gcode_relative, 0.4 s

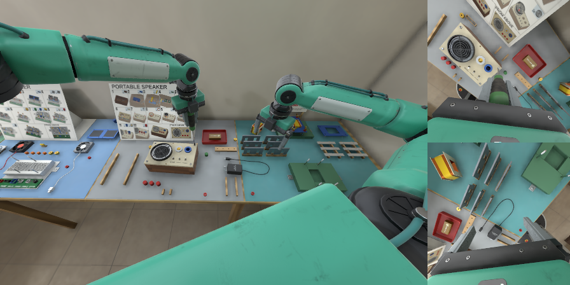R 424 -373 185, 0 0 -100, -94 -34 -1, 110. L 585 -97 224, 4 2 -100, 24 -97 -1, 29. Base. Head -20 49. Camera 127 -30 610, 62 -23 -75, -34 -94 0

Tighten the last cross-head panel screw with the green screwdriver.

T2 G91 G1 X-0.4 Y-3.2 Z-0.3 A-0.1 B0.0 C-47.5 S0.0
